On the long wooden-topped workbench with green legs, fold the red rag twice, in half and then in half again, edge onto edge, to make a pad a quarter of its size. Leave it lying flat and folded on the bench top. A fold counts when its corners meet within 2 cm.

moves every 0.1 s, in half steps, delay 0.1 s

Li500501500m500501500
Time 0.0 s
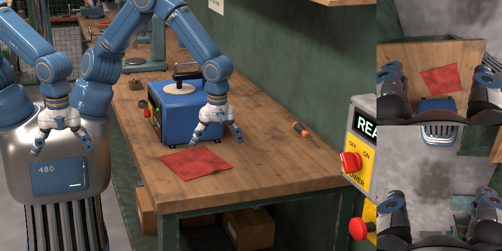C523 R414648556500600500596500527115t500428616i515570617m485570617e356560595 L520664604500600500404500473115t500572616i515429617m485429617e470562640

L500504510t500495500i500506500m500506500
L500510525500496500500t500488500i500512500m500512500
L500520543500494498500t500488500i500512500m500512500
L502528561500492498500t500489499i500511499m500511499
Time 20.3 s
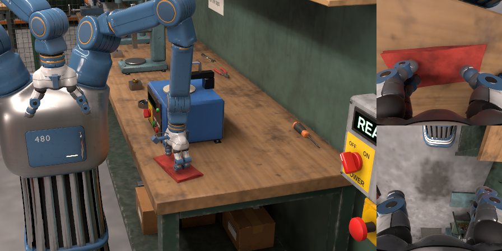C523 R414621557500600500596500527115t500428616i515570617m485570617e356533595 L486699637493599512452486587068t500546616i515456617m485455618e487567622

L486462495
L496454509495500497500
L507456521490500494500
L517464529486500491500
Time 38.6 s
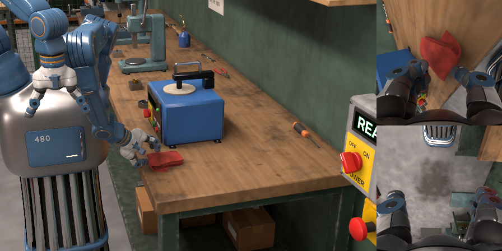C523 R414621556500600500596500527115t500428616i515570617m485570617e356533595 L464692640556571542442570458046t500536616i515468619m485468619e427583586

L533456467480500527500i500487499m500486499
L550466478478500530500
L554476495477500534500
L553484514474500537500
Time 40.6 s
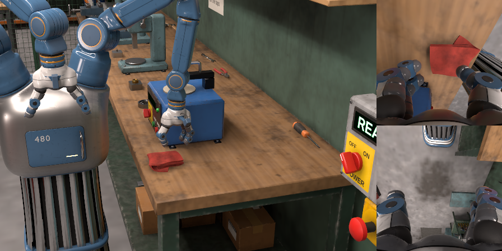C523 R414621557500600500596500527115t500428616i515570617m485570617e356533595 L487689655492600495416491447054t500539616i515463618m485462617e496558661

L506538517496504507500t500498500i500501500m500501500
L504542509497502505500t500494499i500505499m500505499
L501542504t500499500i500501500m500501500
L500538500t500495499i500504499m500504499
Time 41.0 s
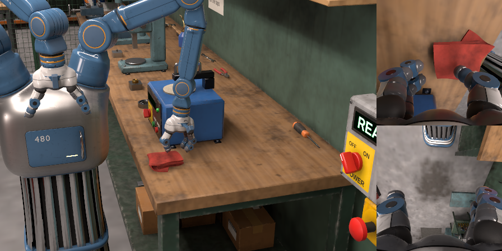C523 R414621557500600500596500527115t500428616i515570617m485570617e356533595 L488698657487599493415486449046t500535616i515466617m485466617e501567666

L500530500t500501500i499500500m500501500
L500518500
L498508500i500499500
hold
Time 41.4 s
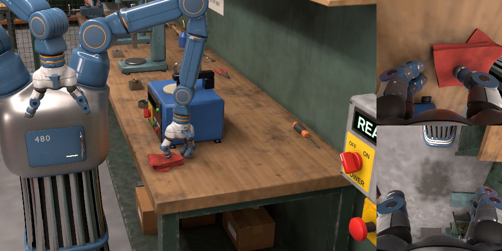C523 R414621557500600500596500527115t500428616i515570617m485570617e356533595 L488702657488599493415486449045t500535616i515467617m485466617e503572665

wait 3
Lt500498500i500502500m500502500
Lt500492500i500508500m500508500
Lt500489500i500511500m500511500
Lt500489500i500512500m500511500
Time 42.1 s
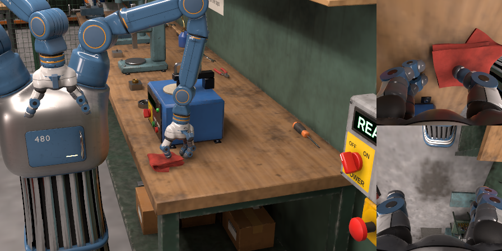C523 R414621557500600500596500527115t500428616i515570617m485570617e356533595 L488702657487599493415486449037t500530616i515471617m485471617e503572666

Lt500491500m500509500
Lt500497499i500502499m500502499
Lt500494498i500505498m500505498
Lt500492496i500506497m500506497
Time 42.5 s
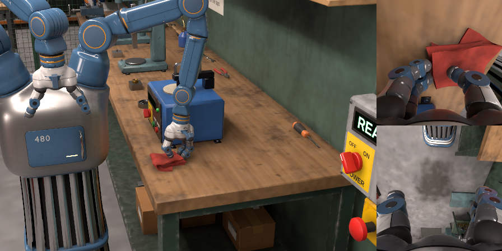C523 R414621557500600500596500527115t500428616i515570617m485570617e356533595 L488702657487599493415486449023t500524615i515478617m485478617e503572666

Lt500492497
hold
hold
Lt500497499
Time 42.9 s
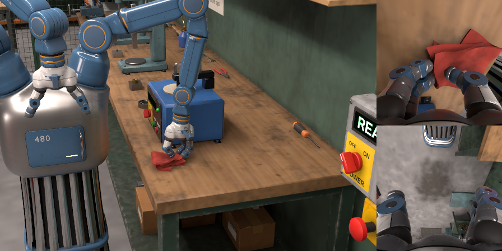C523 R414621557500600500596500527115t500428616i515570617m485570617e356533595 L488702657488599493415486449014t500518614i515481616m485482615e503572665

Li500503499m500502500
Lt500498499
Lm500502500
Li500502500
hold
Lt500499500i500501500
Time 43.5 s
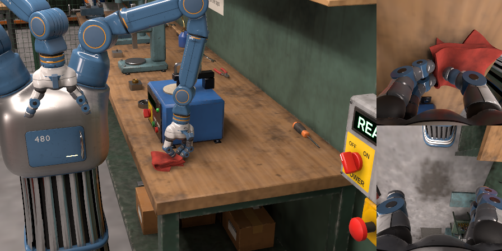C523 R414621557500600500596500527115t500428616i515570617m485570617e356533595 L488702657488599493415486449009t500516613i515484615m484484615e503572665

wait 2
L500498500t500499500i500501500m500502500
Lt500498499i500502499m500503499
L500496500t500497499i500503499
L500496502
L500496502
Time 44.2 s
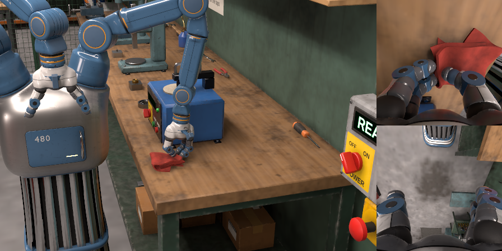C523 R414621557500600500596500527115t500428616i515570617m485570617e356533595 L488702657488599493415486449006t500514612i515486614m484486615e503571665

L500496500i500502500m500502500
Lt500498500
hold
Lm500502499
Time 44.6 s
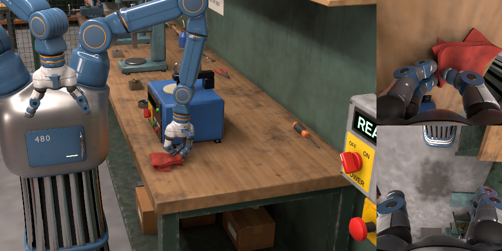C523 R414621557500600500596500527115t500428616i515570617m485570617e356533595 L488701657488599493415486449002t500512612i515488614m484488615e502571665

Lt500498499i500502499m500502499
Lm500503499
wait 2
L508498498t500498499
L519498493
L530500489
L538500487
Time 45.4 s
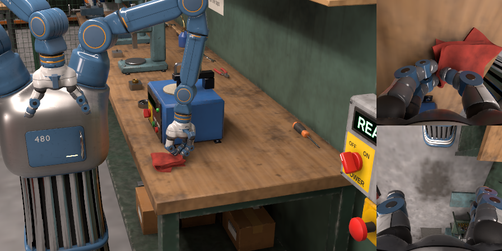C523 R414621557500600500596500527115t500428616i515570617m485570617e356533595 L491701656488599493415486449001t500512612i515488614m484488615e502570665

L542500488
L545500489
L543500490
L543500490
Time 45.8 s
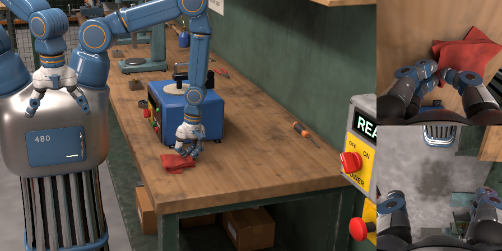C523 R414621557500600500596500527115t500428616i515570617m485570617e356533595 L500701653488599493415486449001t500512612i515488614m484488615e502570664

L543500492
L544500496
L544500504
L544500510
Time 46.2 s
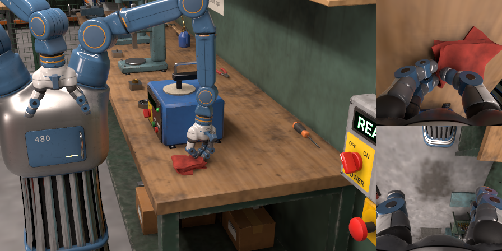C523 R414621557500600500596500527115t500428616i515570617m485570617e356533595 L510701652488599493415486449001t500512612i515488614m484488615e503572665

L542500513
L540500511
L533500511
L523498509e501504514
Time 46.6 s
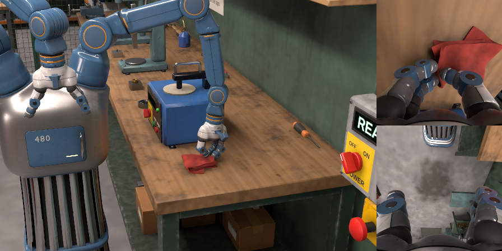C523 R414621557500600500596500527115t500428616i515570617m485570617e356533595 L519701655488599493415486449001t500512612i515488614m484488615e504574667

L512498505e500502510
Le501502504
hold
hold
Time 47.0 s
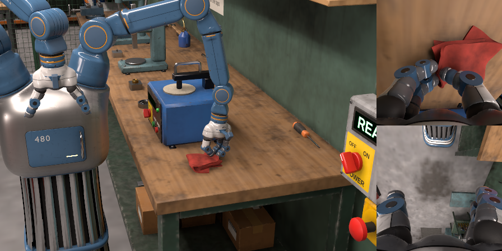C523 R414621557500600500596500527115t500428616i515570617m485570617e356533595 L521701656488599493415486449001t500512612i515488614m484488615e504574669

L498492499499500502500
L495480495497500505500
L488470495496500507500
L484464492496500507500
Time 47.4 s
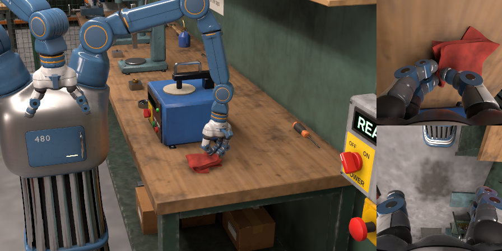C523 R414621557500600500596500527115t500428616i515570617m485570617e356533595 L520698655485599492415483449001t500512612i515488614m484489615e503571670

L481462488497500505500
L478464487
L474466486503500495500
L472468486506500490500
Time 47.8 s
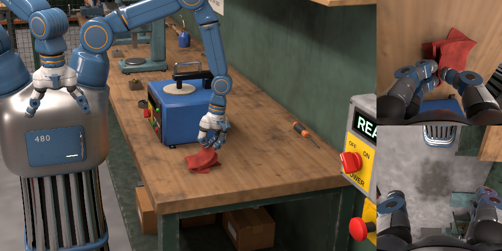C523 R414621557500600500596500527115t500428616i515570617m485570617e356533595 L516690652483598490416481450001t500512612i515488614m484489615e500563669

L469472483509500486500
L467476481512500483500
L462484478514500480500
L460492477513500478500
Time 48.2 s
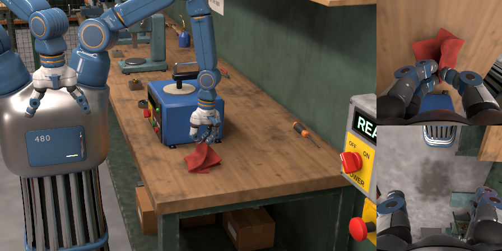C523 R414621557500600500596500527115t500428616i515570617m485570617e356533595 L509685648495600498414494449001t500512612i515488614m484489615e494555655

L460498477515500476500t500498499
L460500477516500474500
L461500476518500471500
L464502480518500471500
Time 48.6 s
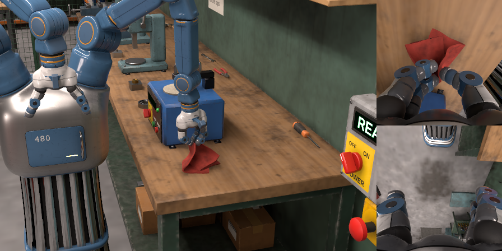C523 R414621557500600500596500527115t500428616i515570617m485570617e356533595 L500684643514599508415516449001t500512612i515488614m484489615e481555626

L472502484515500476500i500502499
L481502490510500483500
L491502496506500490500
hold
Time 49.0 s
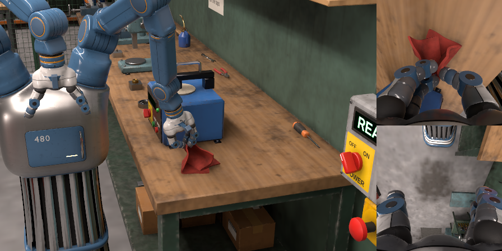C523 R414621556500600500596500527115t500428616i515570617m485570617e356533595 L495684639529594517419534452000t500511612i515489614m484489614e469559609

hold
hold
hold
hold
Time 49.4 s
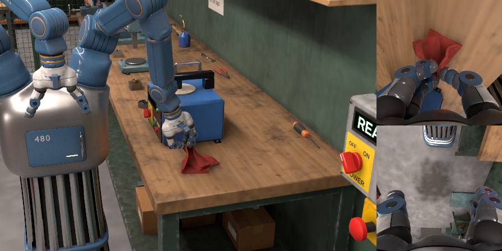C523 R414621557500600500596500527115t500428616i515570617m485570617e356533595 L495684639529594518420535452000t500511612i515489614m484489614e468560609

hold
hold
hold
hold
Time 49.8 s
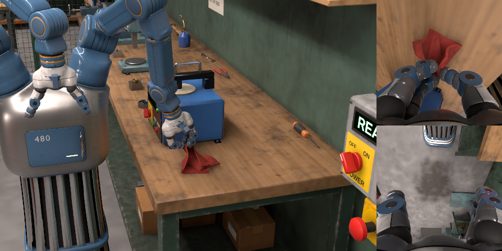C523 R414621557500600500596500527115t500428616i515570617m485570617e356533595 L495684639529594518420534452000t500511612i515489614m484489614e468560609

hold
hold
hold
hold
Le509496510
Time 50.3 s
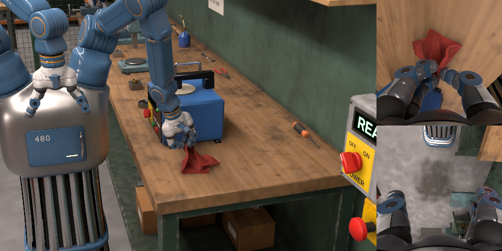C523 R414621557500600500596500527115t500428616i515570617m485570617e356533595 L495684639529594518420534452000t500511612i515489614m484489614e468560609

Le517492521
Le522490524
Le523490525
L496500499501500498500
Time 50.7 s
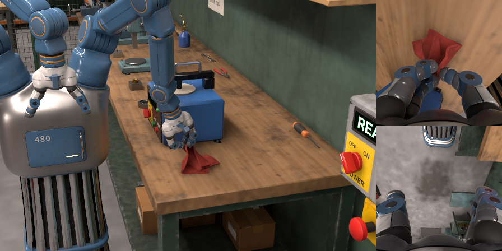C523 R414621557500600500596500527115t500428616i515570617m485570617e356533595 L495684639529594518420534452000t500511612i515489614m484489614e473558614

L488502495505500495500
L479504489507500488500e465518457
L470508487510500483500e444532439
L466512487511500479500e420544424
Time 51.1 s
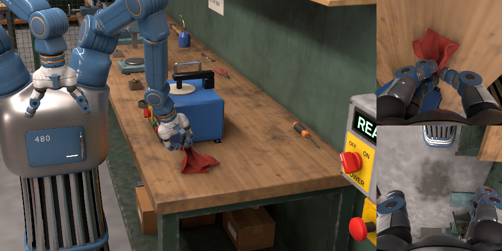C523 R414621557500600500596500527115t500428616i515570617m485570617e356533595 L490686637537590523423543454000t500511612i515489614m484489614e465562605

L464514488513500478500
L464514488513500478500
L466516487511500479500
L469520489511500479500
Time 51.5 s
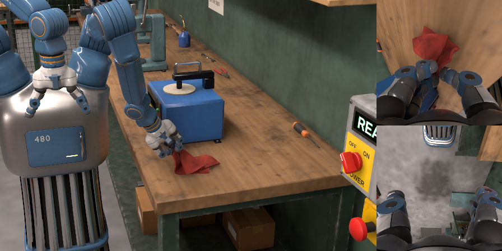C523 R414621556500600500596500527115t500428616i515570617m485570617e356533595 L483689634551580531431560459000t500511612i515489614m484489614e443574590

L469522491512500481500e383564466
L473520490510500483500e407552481
L478516493507500488500e443540493
L487512499504500493500e466524496
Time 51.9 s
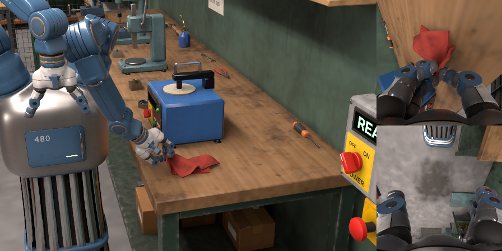C523 R414621556500600500596500527115t500428616i515570617m485570617e356533595 L477693632561571537439571464000t500511612i515489614m484489614e423586585

L496506501e487514499
hold
hold
hold
L494502499501502498500e500504500
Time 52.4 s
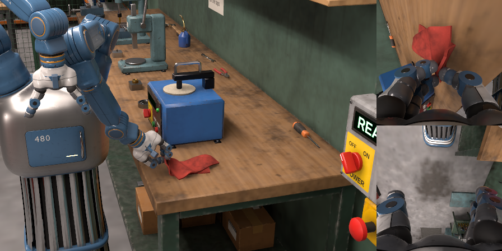C523 R414621557500600500596500527115t500428616i515570617m485570617e356533595 L477694632561570537440572464000t500511612i515489614m484489614e421587585

L486506501501504498500e500508500
L478514501503506497500e501512498
L473518500503508495500e508520498
L474520502501508496500e512520497
